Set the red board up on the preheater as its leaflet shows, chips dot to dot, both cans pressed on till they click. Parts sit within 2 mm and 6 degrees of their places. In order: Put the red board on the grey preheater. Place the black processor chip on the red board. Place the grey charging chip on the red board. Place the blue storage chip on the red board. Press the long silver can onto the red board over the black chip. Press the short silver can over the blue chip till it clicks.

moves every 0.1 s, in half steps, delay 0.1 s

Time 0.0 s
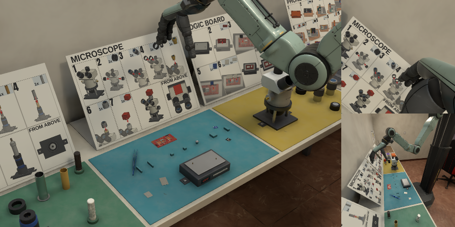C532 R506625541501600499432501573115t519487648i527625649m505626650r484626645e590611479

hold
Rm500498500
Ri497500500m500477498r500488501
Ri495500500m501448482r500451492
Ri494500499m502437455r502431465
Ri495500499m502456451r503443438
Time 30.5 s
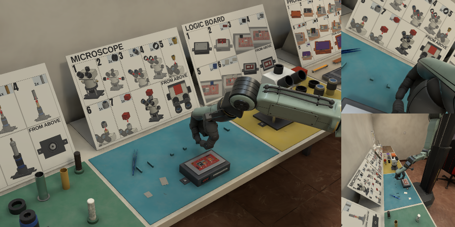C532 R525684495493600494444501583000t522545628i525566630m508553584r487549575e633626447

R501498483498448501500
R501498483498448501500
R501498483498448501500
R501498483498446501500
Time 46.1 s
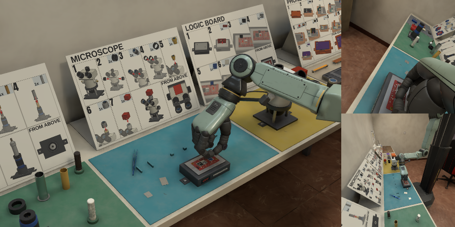C532 R536684482506599492416501446000t522548629i525564631m508552589r487549579e622625456

R508514497t500501499i500498499m500500497r500500498
R502510499t500502499i500498499m500500496r500500496
R500508500m500500496
R498506501m500500497r500500497
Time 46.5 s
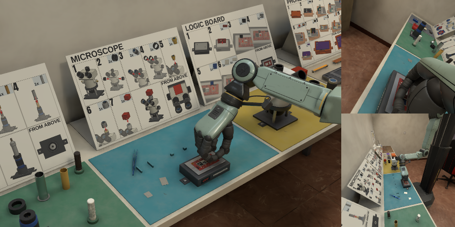C532 R537686481506599492416501447000t522548628i525564631m508553586r487549576e623625455

R498504501m500500497r500501498
R497504502
R496502505r500500499
R496502505
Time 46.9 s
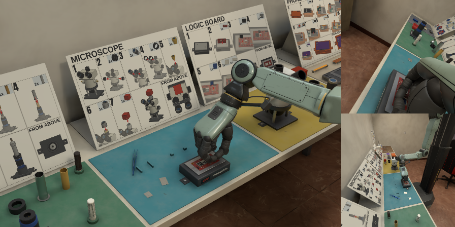C532 R537687482506599492416501446000t522549628i525564631m508553582r487550574e622625456

hold
hold
R498498501
R498492501t500501500
R493486504t500499500i500501499m500500502r500500501
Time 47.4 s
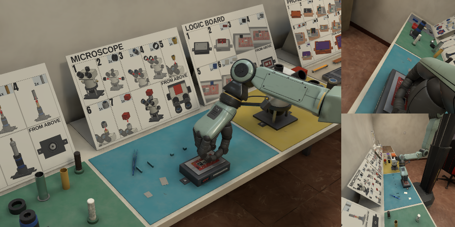C532 R537687482506599492416501446000t522548628i525564631m508553582r487549573e622625456

R487480506t500495500i499505500m500500503r500499504
R480478510t500493500i499508500r500499506
R479482511m500500503
R484488508m500500503
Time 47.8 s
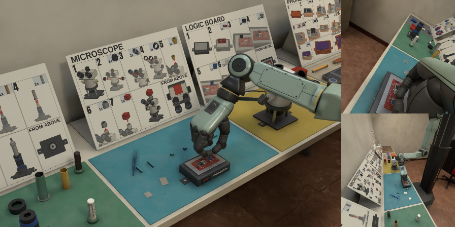C532 R533682484506599492416501446000t522543628i524570630m508553585r487548578e619624459

hold
R500498500m500500502
R500498500498500501500m500500502
hold
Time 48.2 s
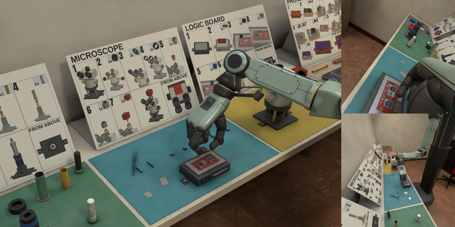C532 R532681485506599492416501446002t522541628i524572631m508552589r487548579e618624459

hold
R508506495t500502500i500498500
R517510489t500505500i501495500
R521512489
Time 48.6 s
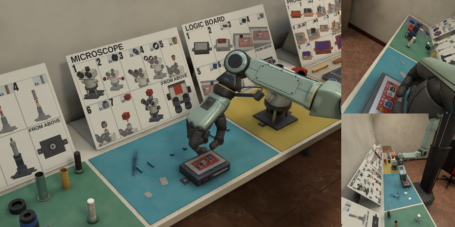C532 R532682484506599491416501446002t522541628i524572631m508552589r487548579e619624459

R518512491t500504500i501495500
R515514490t500503500i500495500
R512514493t500503500i500495500
R507512496t500503500
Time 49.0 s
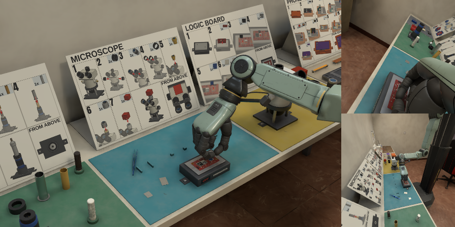C532 R537685482506599491415500447000t522547629i525565631m508552590r487548579e623625456

R503510498t500500499
R502508499t500502499i500497498m500500497r500500498
R500506500i501497498m500500496r500500497
R497504502m500500496r500500496
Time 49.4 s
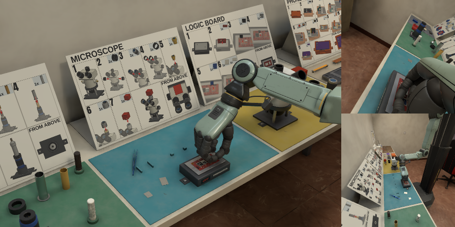C532 R537687481506599491416500446000t522547628i525563631m508552589r487548579e623625455

R495502503m500500496
R496502505r500501497
R496502505m500500498
hold
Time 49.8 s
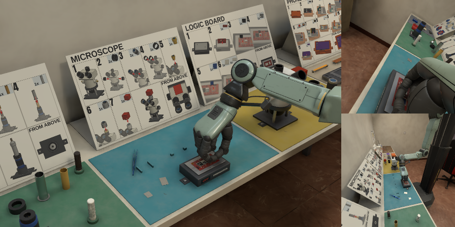C532 R537687482506599491416501446000t522548628i526563631m508553583r487549574e622625456

hold
R498498501
R497492502
R493484504t500499499i499500499m500500501r500500501
